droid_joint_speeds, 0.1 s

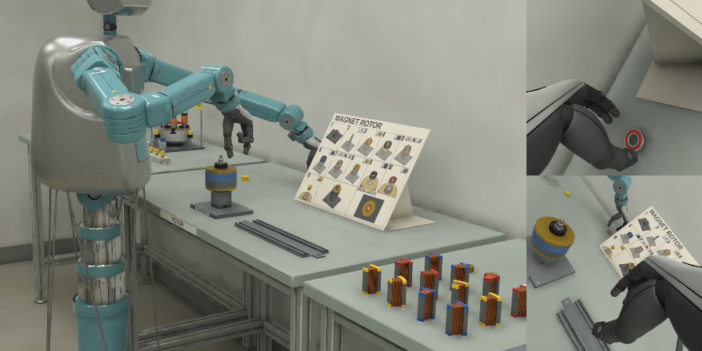R joints 48 66 -38 125 80 -69 0, 411 -230 213, 0 0 -100, 64 77 0, 29, tips 15 16 124, 15 77 126, 7 43 74. L joints 74 24 -84 45 58 -41 33, 681 249 46, 0 0 -100, -100 0 0, 53, tips 15 -13 125, 21 -81 125, 4 -81 125. Torso joints 371. Base. Camera 430 -2204 551, 2 98 -20, 100 -2 1

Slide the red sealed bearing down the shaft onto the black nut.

[0.00, 0.00, 0.00, 0.00, 0.00, 0.00, 0.00, 0.69, 0.000, 0.000, 0.000, 0.000, 0.000, 0.000, 0.000, 0.000, 0.000, -0.09, -0.05, 0.00, -0.07, -0.06, 0.09, 0.04, 0.51, 0.002, -0.043, 0.000, 0.000, 0.053, 0.000, 0.000, 0.048, 0.000, 0.000, 0.000, 0.000, 0.00]
